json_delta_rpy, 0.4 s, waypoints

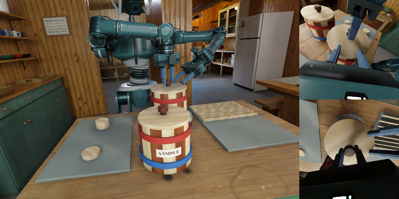R 441 129 212, 0 0 -100, -40 92 0, 33. L 411 193 199, 37 -79 -49, -91 -42 0, 50. Base. Camera 1155 -17 372, -95 7 -32, 10 99 -8

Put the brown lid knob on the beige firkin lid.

{"right": {"position": {"x": 0.0, "y": 1.6, "z": -4.0}, "rotation": {"roll": -0.2, "pitch": 0.2, "yaw": -17.5}, "grip": 0.25}, "left": {"position": {"x": 0.3, "y": 0.9, "z": -4.9}, "rotation": {"roll": 0.6, "pitch": 0.2, "yaw": -0.1}}, "base": {"forward": 0.0, "left": -0.2, "turn_left": 0.0}}
